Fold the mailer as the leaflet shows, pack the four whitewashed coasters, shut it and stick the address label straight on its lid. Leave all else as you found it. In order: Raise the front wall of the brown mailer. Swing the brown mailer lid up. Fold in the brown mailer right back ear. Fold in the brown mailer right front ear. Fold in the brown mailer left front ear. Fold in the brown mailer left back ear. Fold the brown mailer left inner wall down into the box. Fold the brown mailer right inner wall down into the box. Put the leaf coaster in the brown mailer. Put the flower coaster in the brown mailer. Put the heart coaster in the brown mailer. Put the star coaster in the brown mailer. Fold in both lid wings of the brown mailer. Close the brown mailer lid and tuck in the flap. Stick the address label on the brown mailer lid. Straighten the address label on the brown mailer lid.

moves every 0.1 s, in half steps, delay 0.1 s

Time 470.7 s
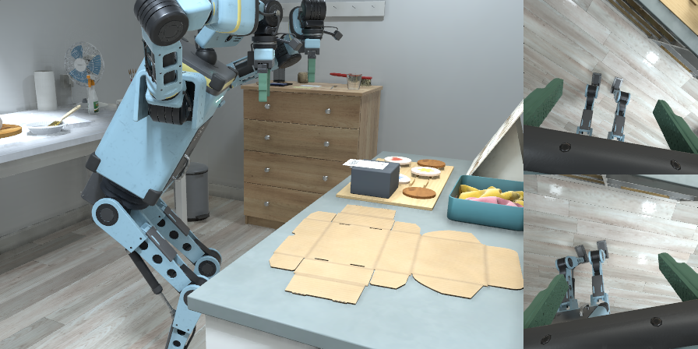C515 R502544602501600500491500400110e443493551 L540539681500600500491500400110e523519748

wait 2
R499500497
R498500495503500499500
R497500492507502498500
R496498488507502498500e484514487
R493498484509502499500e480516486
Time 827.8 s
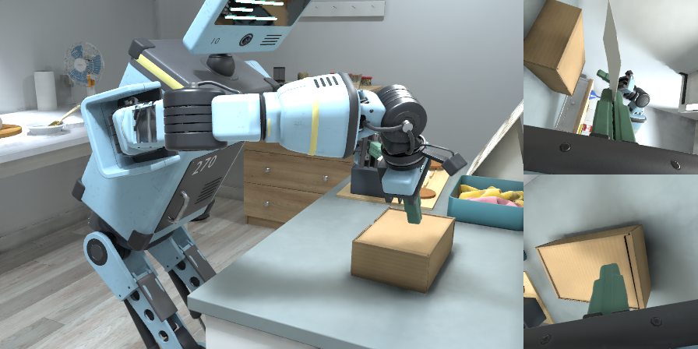C515 R567580464529590532453542422000e473534448 L571571539518507402508400494000e558586665

L483508418502502505500
L478516418503502508500
L474526413503502508500e506530408
L471542405506504511500
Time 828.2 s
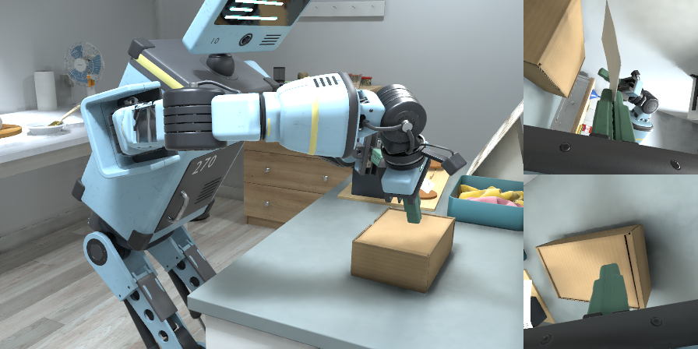C515 R566579464530590532454543422000e473533448 L567570522516508402511401494000e560592647

L512506502502498501500
hold
hold
hold
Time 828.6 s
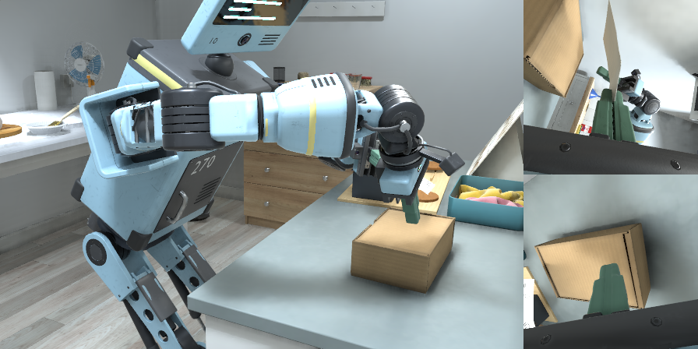C515 R566579464529590532453543422000e473534448 L567570521516508402511401494000e560592647

hold
L502498501500500500500
L502492501
L499486502
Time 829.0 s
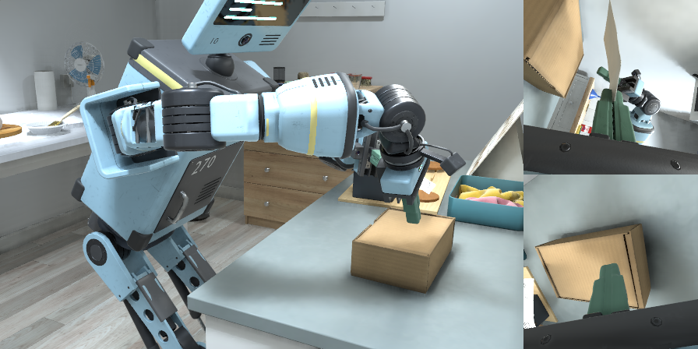C515 R566580464529590532453543423000e473534448 L567570521516508402511401493000e561592647

L495484502
hold
hold
L500502500
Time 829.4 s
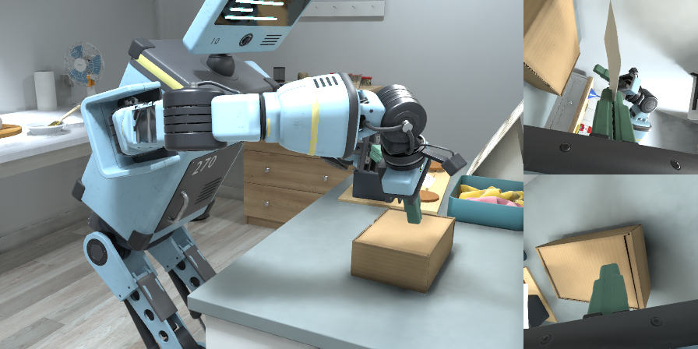C515 R567579464529590532453543422000e473534448 L566567521516508402511401494000e561591647

R500500500
L500500500
Le510478506
Le519458512
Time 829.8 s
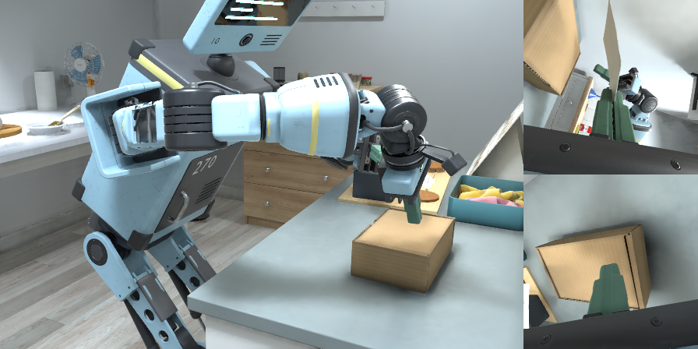C515 R567579464529590532453543422000e473534448 L566567521516508402511401494000e562590647

Le520452514
Le517454511
Le516454508
Le514458508
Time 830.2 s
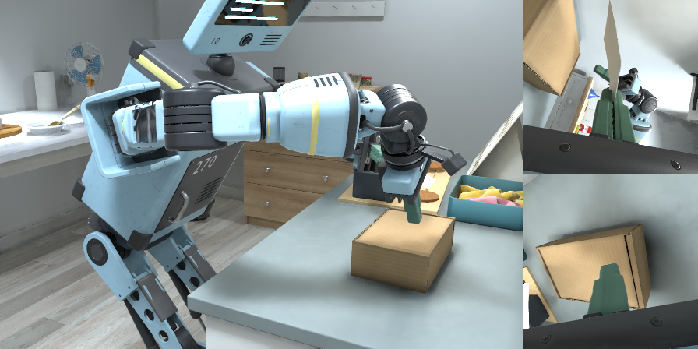C515 R567579464529590532453543422000e473533448 L566567521516508402511401494000e566580650

hold
hold
hold
hold
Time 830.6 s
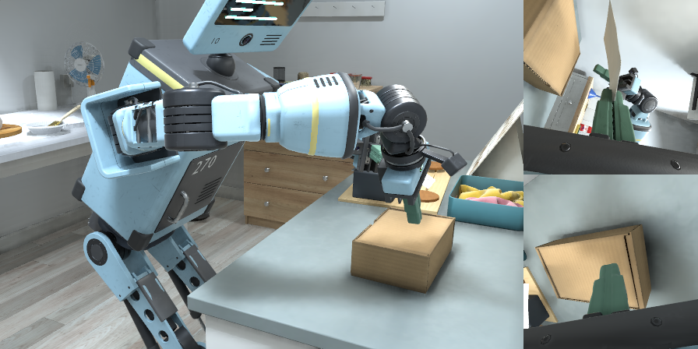C515 R567579464529590532453543422000e473533448 L566567521516508402511401494000e567577650

L496500499500502500500
L489500496500506500500
L481498493500508500500
L474498490500512500500
L468498490502514501500e504494491
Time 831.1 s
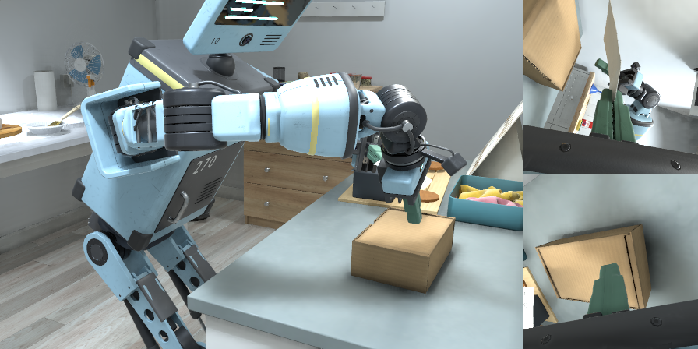C515 R567579464529590532453543422000e473533448 L563567520510508401510401493000e568575649

L463496490502516501500e504494489
L458494488500518500500e506488490
L455494489500520500500e507484488
L452492490501522503500e509480488
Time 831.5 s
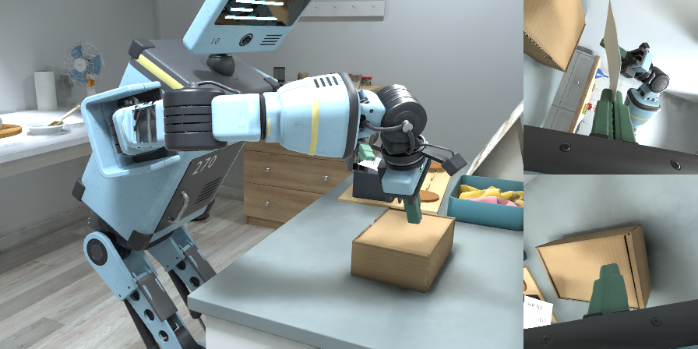C515 R567579464529590532453543422000e473533448 L554566517497509400509401491000e569573647

L452492492501522503500e510476487
L452486492500520500500e510470487
L451486494502520501500e510464485
L451484494502522501500e510460485
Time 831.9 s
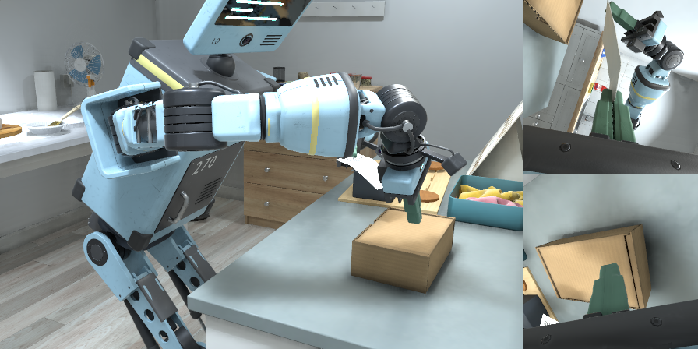C515 R567579464529590532453543422000e473534448 L543563516481510402509401489000e571567644

L453482494502522501500e508456484
L457480496500518500500
L458480497502516501500e508448484
L461478496502516501500e507442481
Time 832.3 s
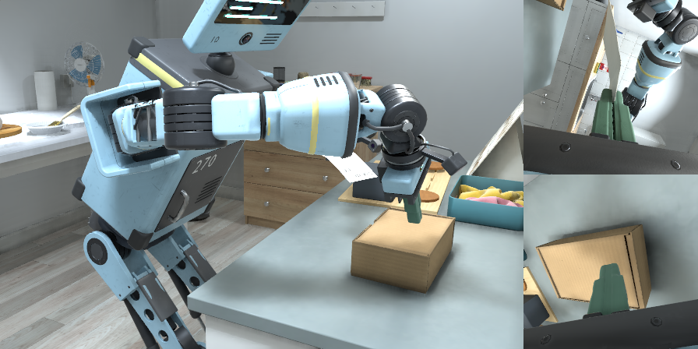C515 R567580464529590532453542422000e473533448 L533559515468510406508401487000e572558640

L466472493502514501500e505440483
L472472494502510501500e502434484
L480480496502506501500e499430487
L491486496
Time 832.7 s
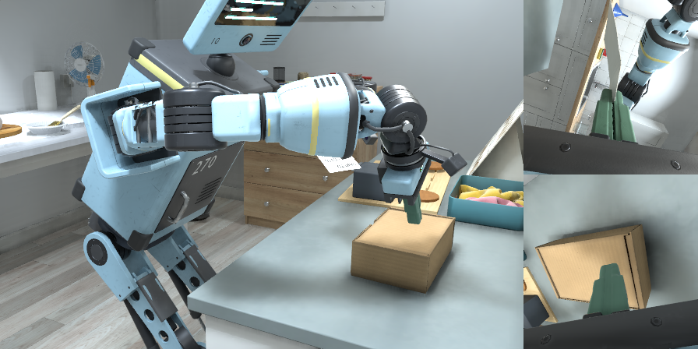C515 R567579464529590532453543423000e473533448 L527554513460511409507401485000e573544637

L496486494
L497484492501498503500
L498478489502496501500
L503480486502492501500e504534489
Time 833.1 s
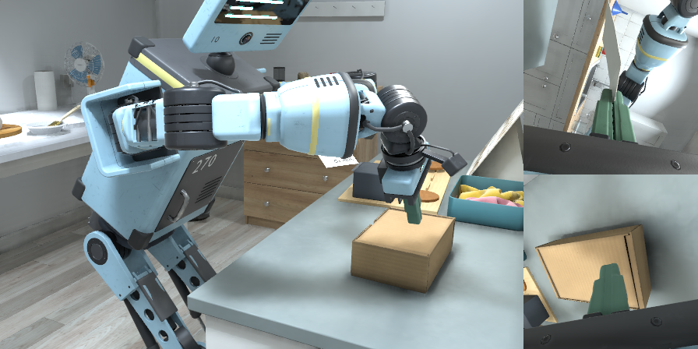C515 R567579464529590532453543422000e473533448 L527550512461512409507402484000e573541635

L511484487502488501500e504534491
L520484486501486503500e502556488
L523484485500484500500e500566483
L527496487502482501500e499546487
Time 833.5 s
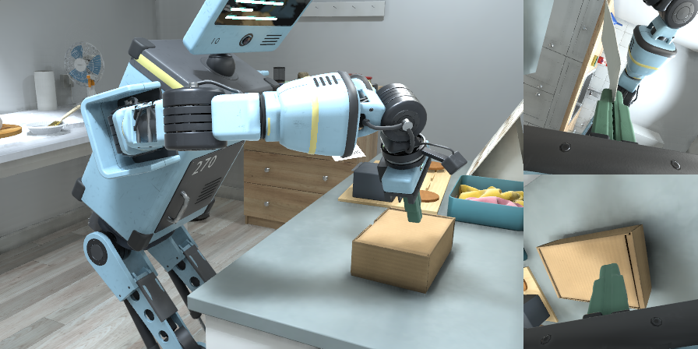C515 R567579464529590532453543422000e473533448 L530547508470513405510402484000e573552632

L530492488499482502500e499520491
L532494489499480502500e499518491
L536500490502480501500e501478498
L537498493502480501500e502444507
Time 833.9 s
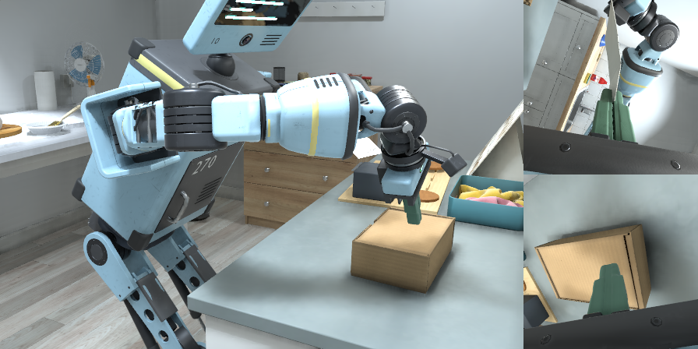C515 R567579464529590532453543422000e473533448 L537546506484513402513402485000e573553630

L538500496500480500500e499442508
L537502497500480500500e496444505
L539502500502480501500e494442504
L536504501501480503500e492444503
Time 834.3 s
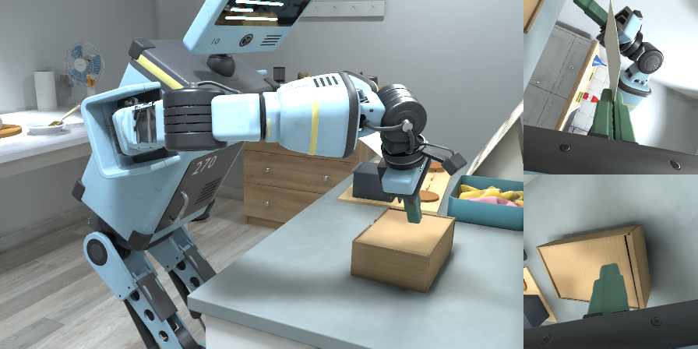C515 R567579464529590532453543422000e473534448 L546546505499514401515402486000e573540632

L533502502499482502500e489440500
L529504503502484501500e492458499
L525502503502488501500e497484501
L520508504502490501500e500502500
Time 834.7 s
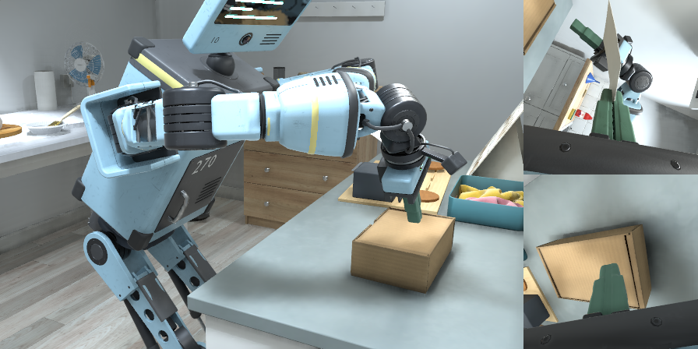C515 R566579464529590532453543423000e473533448 L552547506510514401518402488000e571532632

L514502503500494500500e499500502
L504500501
Le500498500
hold
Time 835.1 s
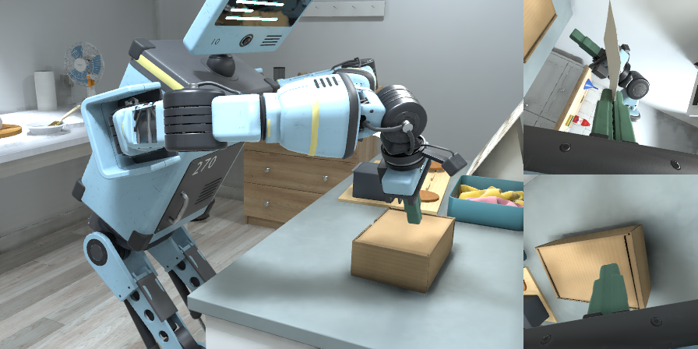C515 R567579464529590532453543422000e473534448 L554547506513514402518402488000e571532633

hold
L501500498e503510499
L504504495502500505500e501508496
L508510490506498511500e501504492
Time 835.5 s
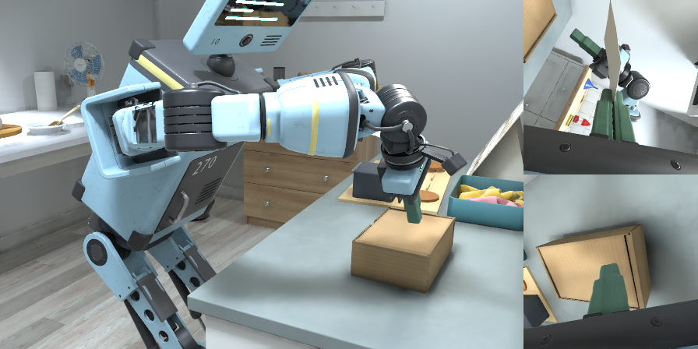C515 R567579464529590532453543422000e473534448 L554547506512515402519403488000e571533632

L512520485509498514500e501506486
L515526478511500517500e501506481
L519534473513500522500e501506477
L521538469515500523500
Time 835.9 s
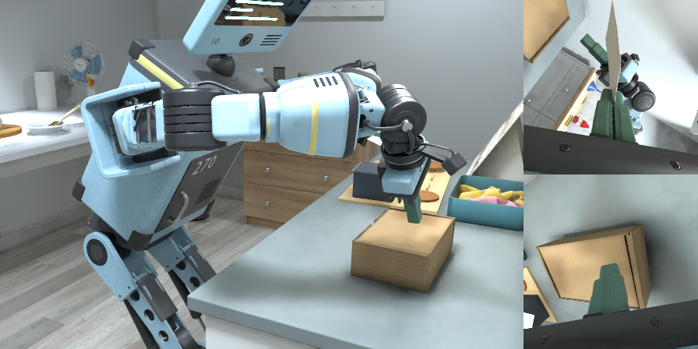C515 R567580464529590532453542423000e473534448 L557553501511525404533408480000e572534628

L522536466515500523500
L524542466515500523500
L524540466513500522500
L523534468512500520500
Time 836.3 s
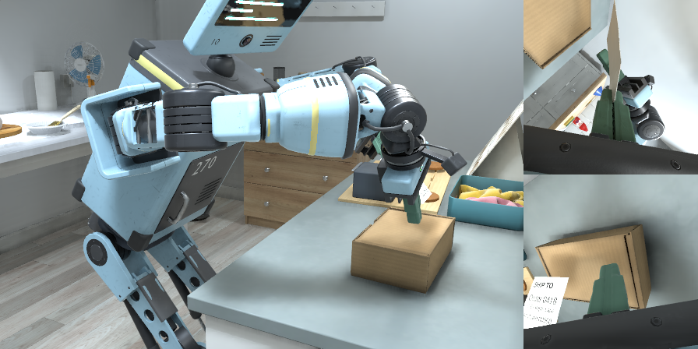C515 R567579464529590532453543422000e473534448 L562561493505536407548417471000e570529620

L519528473509500514500
L512522479506500511500
L508516486
L504510491
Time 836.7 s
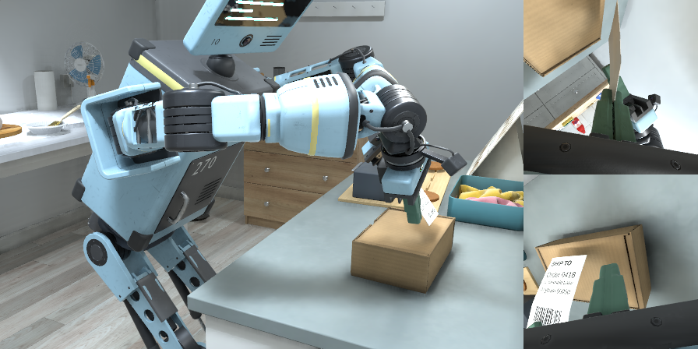C515 R567579464529590532453543422000e473534448 L565566488501541409555423467000e567524613

hold
hold
hold
hold
L500506500
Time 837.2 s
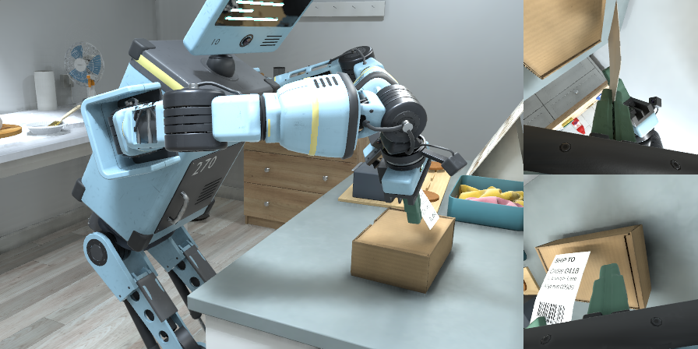C515 R567579464529590532453543422000e473534448 L566567488502541409555423467000e567525613

L502514501
L500518500
L501520498
L501520498
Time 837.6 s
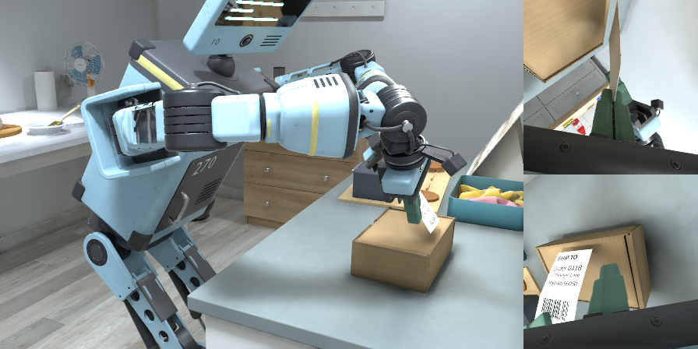C515 R567579464529590532453543422000e473534448 L566570488502541409555423467000e568529613

L500518500
L500512500
L498510499
L495510502e502508501
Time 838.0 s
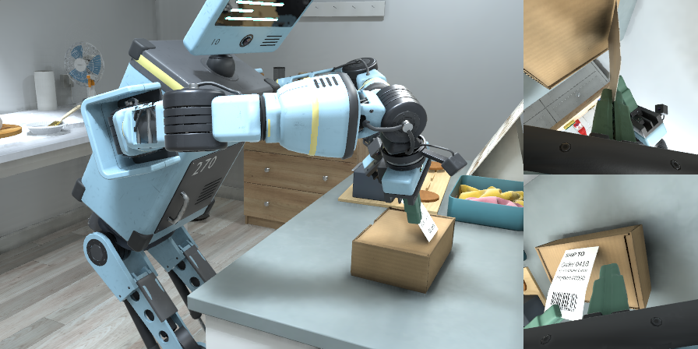C515 R567579464529590532453543422000e473534448 L566573488502541409555423467000e569533613

L492512505
L490512505
L490514503
L488516504
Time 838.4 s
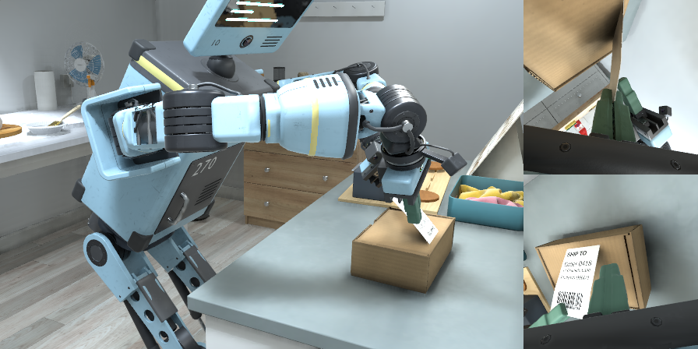C515 R567579464529590532453543422000e473534448 L564576489502541409555423467000e570536613

L486518508
L489516506499500502500
L492518505
L492518503
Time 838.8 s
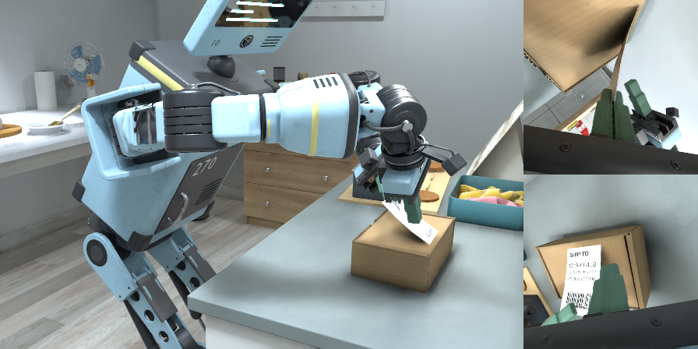C515 R567579464529590532453543422000e473534448 L561580490501541409555423467000e571542615

L493520506
L494520504
L495518502
L497518503
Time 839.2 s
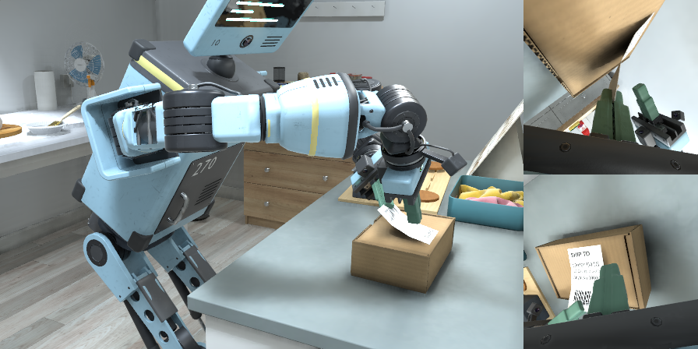C515 R567579464529590532453543422000e473534448 L560584491501541409555423467000e572547616

L497516503
L499514502
L500510500
L500508500
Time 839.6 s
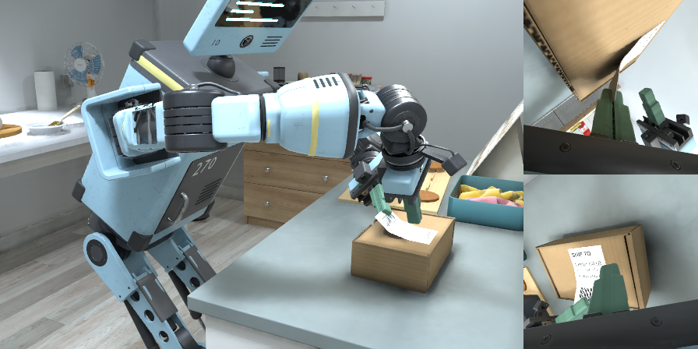C515 R567579464529590532453543422000e473534448 L559587491501541409555423467000e572550616

hold
L500502500
hold
hold
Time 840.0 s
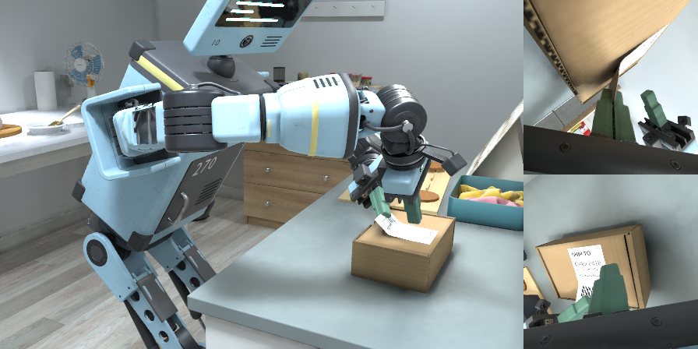C515 R567579464529590532453543422000e473534448 L559588491501541409555423467000e572551616

hold
R509502510498500499500
R517506522496500500500
R527514536494500500500
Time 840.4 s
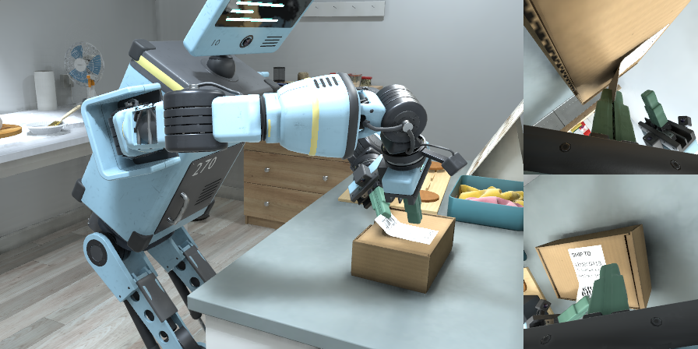C515 R568580465530590531453542422000e475534449 L559588491501541409555423467000e572551616

R536520546494502500500
R539526548492502499500e541496527
R539530543491502501500e540496530
R530528538494502500500
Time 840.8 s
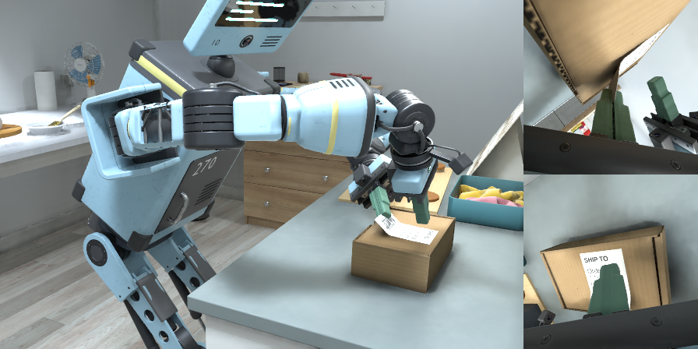C515 R575584475530592526453537420000e483533454 L559588491501541409555423467000e572551616

R521526530496500500500
R514516520496500499500
R509512514
R504506506
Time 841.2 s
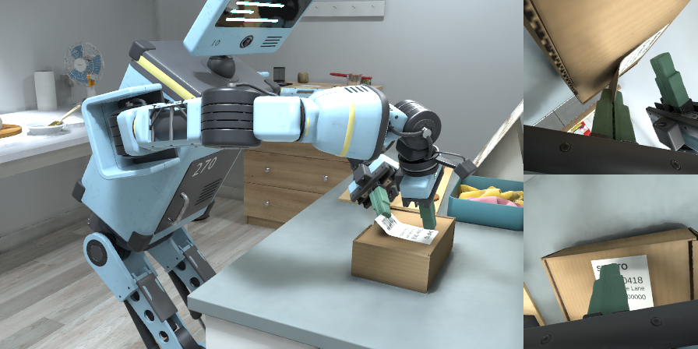C515 R580589481530593522452535419000e487535457 L559588491501541409555423467000e572551616

R501502503
hold
hold
R500500500
R500504500
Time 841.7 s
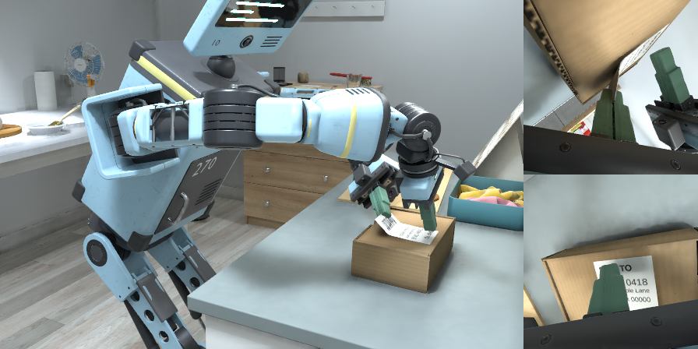C515 R580590481530593522452535419000e487535457 L559588491501541409555423467000e572551616

R500508500
R500510500
R501508498
R501508498
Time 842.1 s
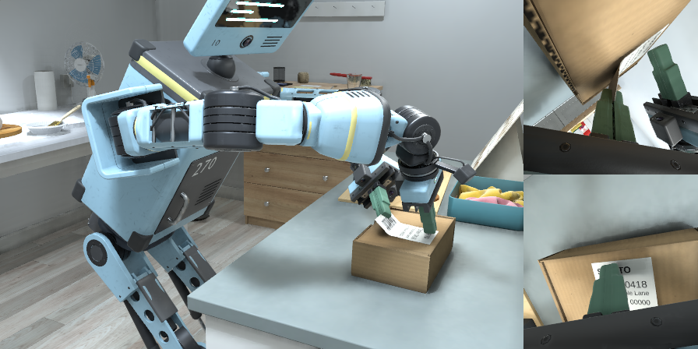C515 R580592481530593522452535419000e487536457 L559588491501541409555423467000e572551616

R500508500
R500510500
R499512502
R500500500
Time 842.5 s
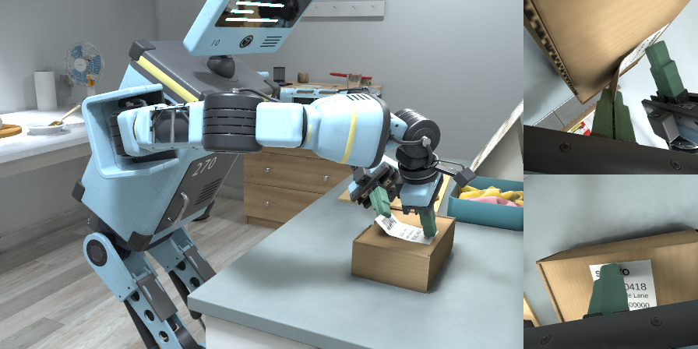C515 R580593481530593522452535419000e487537457 L559588491501541409555423467000e572551616

hold
hold
hold
hold
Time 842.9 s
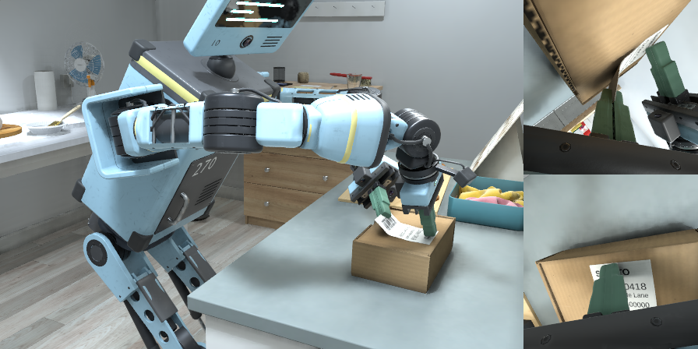C515 R580593481530593522452535419000e487537457 L559588491501541409555423467000e572551616

hold
R499502502
R499504502
R500506500
R500508500
hold
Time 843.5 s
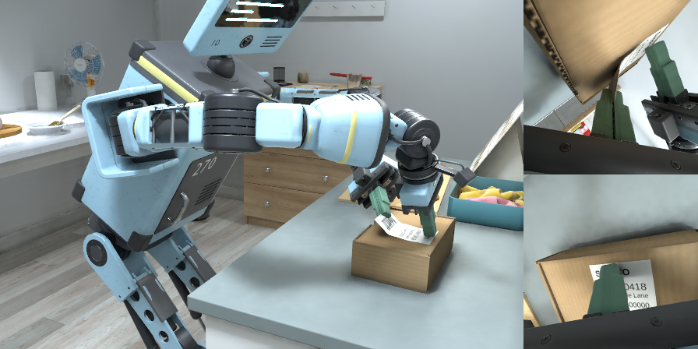C515 R580593481530593522452535419000e487537457 L559588491501541409555423467000e572551616

hold
L503498499500500500514
hold
L503498499
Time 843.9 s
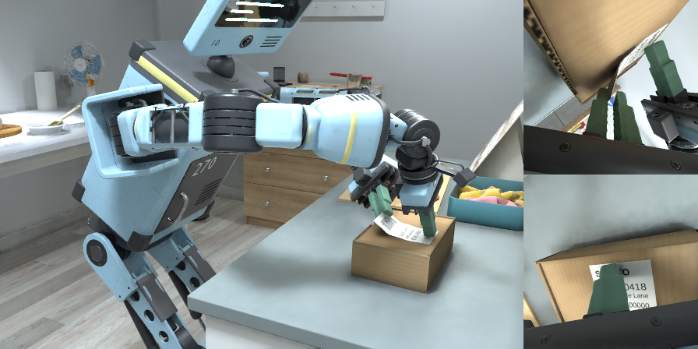C515 R580593481530593522452535419000e487537457 L560588491501541409555423467014e572551616

L503498499
L501498503
L496498509
L495494519
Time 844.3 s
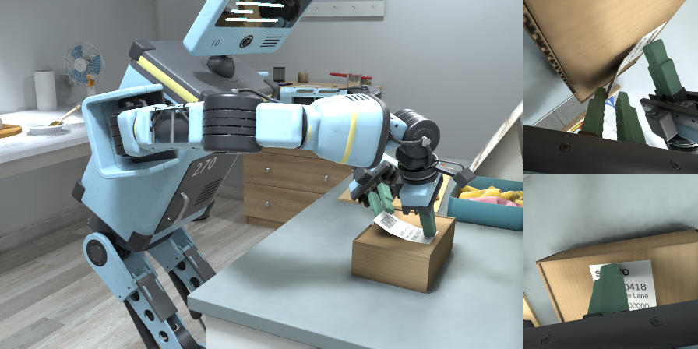C515 R580593481530593522452535419000e487537457 L559587492501541409555423467014e572551617

L492490527
L489490528
L491492529
L491492522
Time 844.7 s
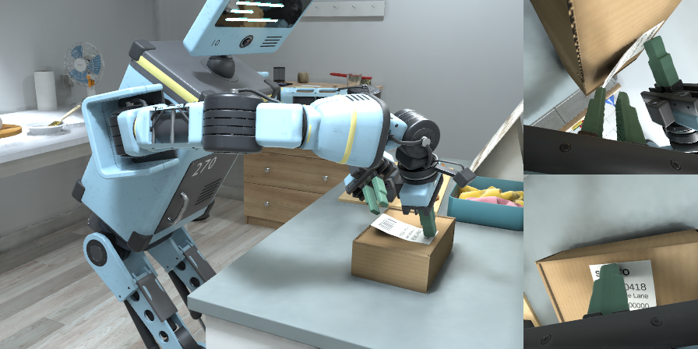C515 R580593481530593522452535419000e487537457 L557585498501541409555423467014e573551623

L494492515
L497496507
hold
hold
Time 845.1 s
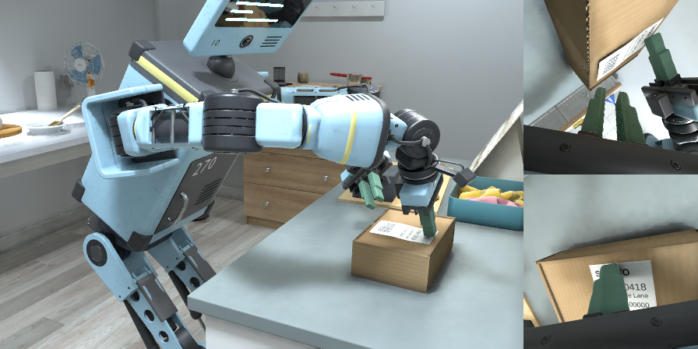C515 R580593481530593522452535419000e487537457 L556584500501541409555423467014e573550625

hold
L510500508502500501503
L521500519503500499496
L532502523504500500500
L541504522506500500496e498454516
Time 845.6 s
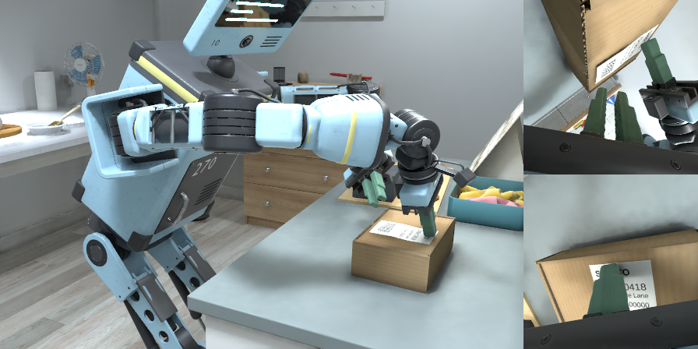C515 R580593481530593522452535419000e487537457 L560584504502542409555424465010e573547628

L548506521506500500500e496442511
Re500504500 L552512520508500501500e492440503
L551516518508500501500
L546518514506500500497
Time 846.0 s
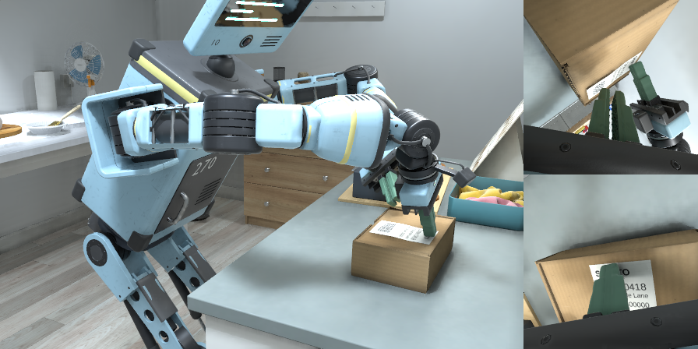C515 R580593481530593522452535419000e487537457 L571586508501547412555426461005e572535629

L537514510506500500500
L529510507504500500500
L520506504
L514504503503500499500
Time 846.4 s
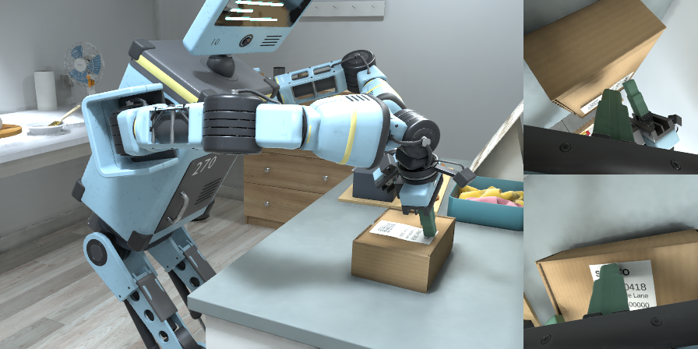C515 R580593481530593522452535419000e487537457 L577589510501549413555427459000e570527626

hold
hold
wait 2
L501502498
L501506498
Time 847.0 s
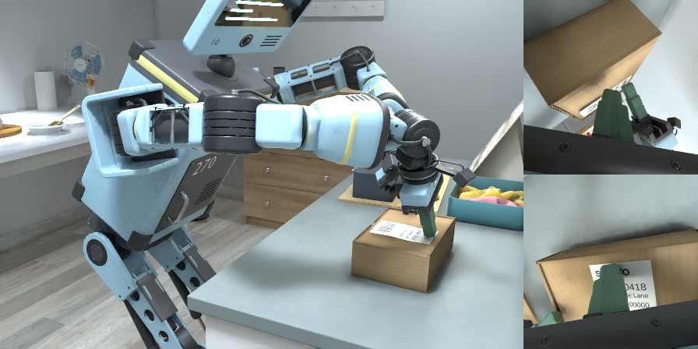C515 R580593481530593522452535419000e487537457 L578589510501550414555427459000e569526625

L500510500
L501510503
L500510500
L501508498
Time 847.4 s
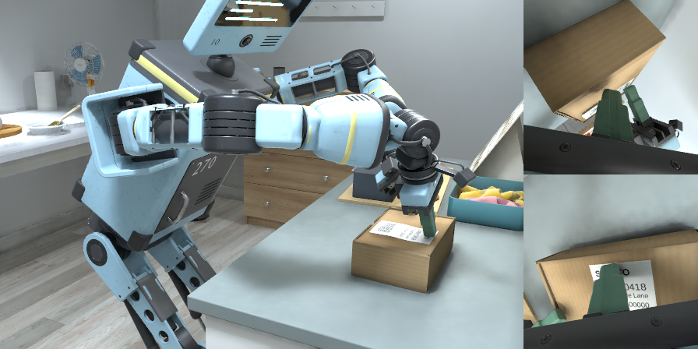C515 R580593481530593522452535419000e487537457 L578591510501550414555427459000e570528625

L501508498
L502510501
L502512501
L502514501
